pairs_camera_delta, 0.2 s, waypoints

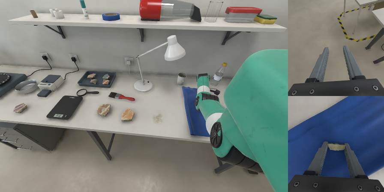R 433 93 829, 27 83 49, -66 53 -53, 43. L -242 840 -317, -25 97 -5, -94 -24 23, 37. Base. Head -86 45. Camera 787, 0 -71 -71

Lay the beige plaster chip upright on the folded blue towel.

R: position x=+0 y=+2 z=+4 rotation rx=+0.2 ry=+0.0 rz=+0.0 grip=-5 | L: position x=+0 y=+0 z=+0 rotation rx=-0.1 ry=+0.0 rz=+0.1 | base forward=+0 left=+1 turn_left=+0.0 | head pan=+0.2 tilt=+0.0
